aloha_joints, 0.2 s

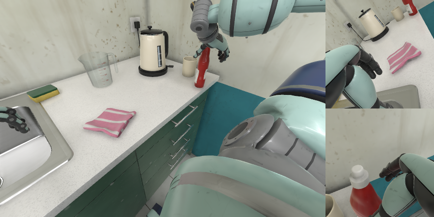R joints 24 123 -22 120 72 -98 162, 343 -633 162, 43 -40 -81, -68 -73 0, 94, tips 15 -8 124, 21 101 126, 4 101 125, -13 102 122. L joints 100 50 -83 123 97 -46 8, 448 33 119, 9 -26 -96, -35 90 -27, 61, tips 15 -9 124, 21 -85 125, 4 -85 125, -12 -85 122. Torso joints 303. Camera 105 -64 348, 50 -58 -64, -75 -67 1
[1.745, 0.875, -1.446, 2.153, 1.692, -0.802, 0.133, 0.63, 0.015, -0.009, 0.124, 0.021, -0.085, 0.125, 0.004, -0.085, 0.125, -0.012, -0.085, 0.122, 0.413, 2.144, -0.379, 2.101, 1.260, -1.704, 2.819, 0.98, 0.015, -0.008, 0.124, 0.021, 0.101, 0.126, 0.004, 0.101, 0.125, -0.013, 0.102, 0.122, 0.303]

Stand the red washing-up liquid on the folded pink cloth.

[1.745, 0.874, -1.446, 2.152, 1.692, -0.802, 0.133, 0.63, 0.015, -0.009, 0.124, 0.021, -0.085, 0.126, 0.003, -0.084, 0.125, -0.012, -0.084, 0.122, 0.345, 2.093, -0.375, 2.063, 1.208, -1.685, 2.854, 0.98, 0.015, -0.007, 0.124, 0.021, 0.102, 0.126, 0.004, 0.102, 0.125, -0.013, 0.102, 0.122, 0.303]
